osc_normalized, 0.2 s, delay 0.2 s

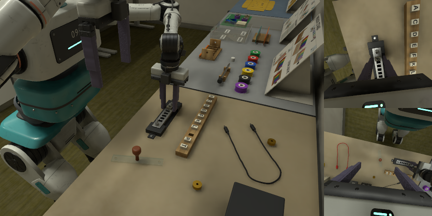R 347 -137 329, 0 0 -100, 0 100 0, 128. L 389 165 33, 0 0 -100, 100 -7 0, 36. Base. Camera 661 -628 613, -29 77 -57, 94 35 0

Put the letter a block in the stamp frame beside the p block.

[0.000, 0.000, 0.000, 0.000, 0.000, 0.000, -1.00, 0.009, 0.009, 0.115, 0.000, 0.000, 0.000, 0.44, 0.000, 0.000, 0.000]
